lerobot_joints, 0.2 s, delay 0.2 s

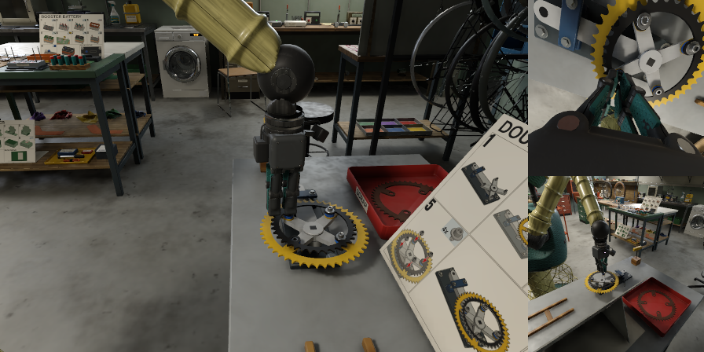R joints 149 -14 -44 123 41 -51 162, 534 -463 966, 0 0 -100, -74 -67 0, 8. Torso joints 507. Base. Camera 75 -714 1312, 74 47 -48, 53 -85 0
{"j1.pos": 149.4, "j2.pos": -14.1, "j3.pos": -44.5, "j4.pos": 122.9, "j5.pos": 40.8, "j6.pos": -50.6, "j7.pos": 162.4, "grip.pos": 7, "t1.pos": 506.7, "forward.pos": 0.0, "left.pos": 0.0, "turn_left.pos": 0.0}

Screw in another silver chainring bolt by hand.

{"j1.pos": 152.3, "j2.pos": -10.6, "j3.pos": -41.7, "j4.pos": 123.0, "j5.pos": 35.7, "j6.pos": -47.8, "j7.pos": 148.6, "grip.pos": 20, "t1.pos": 506.7, "forward.pos": -0.2, "left.pos": 0.1, "turn_left.pos": 0.0}
